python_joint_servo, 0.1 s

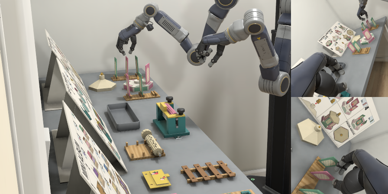R joints 47 31 -8 101 4 -91 -27, 443 -518 134, -9 -31 -95, 96 -28 0, 16, tips 15 31 124, 24 62 125, 6 62 125, -10 40 66, -21 39 60. L joints 12 29 5 114 57 -110 -39, 441 130 210, 17 -29 -94, -47 81 -34, 16, tips 15 -31 125, 23 -63 126, 7 -62 125, -10 -40 66, -21 -39 59. Torso joints 567. Base. Camera 1459 1535 630, -45 -84 -30, -87 48 -4
right.servo_j([0.817, 0.546, -0.145, 1.760, 0.064, -1.580, -0.470])
right.gripper.move(0.016)
right.move_thumb(0.015, 0.031, 0.124)
right.move_index(0.024, 0.062, 0.125)
right.move_middle(0.006, 0.062, 0.125)
right.move_ring(-0.010, 0.040, 0.066)
right.move_little(-0.021, 0.039, 0.060)
left.servo_j([0.211, 0.510, 0.084, 1.981, 0.999, -1.915, -0.687])
left.gripper.move(0.016)
left.move_thumb(0.015, -0.031, 0.125)
left.move_index(0.023, -0.063, 0.126)
left.move_middle(0.007, -0.062, 0.125)
left.move_ring(-0.010, -0.040, 0.066)
left.move_little(-0.021, -0.039, 0.059)
torso.move(0.567)
base.move(0.000, 0.000, 0.000)

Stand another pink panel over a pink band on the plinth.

right.servo_j([0.817, 0.525, -0.147, 1.750, 0.061, -1.547, -0.478])
right.move_thumb(0.015, 0.031, 0.125)
right.move_ring(-0.010, 0.040, 0.065)
right.move_little(-0.022, 0.039, 0.060)
left.move_index(0.024, -0.063, 0.126)
left.move_middle(0.007, -0.063, 0.125)
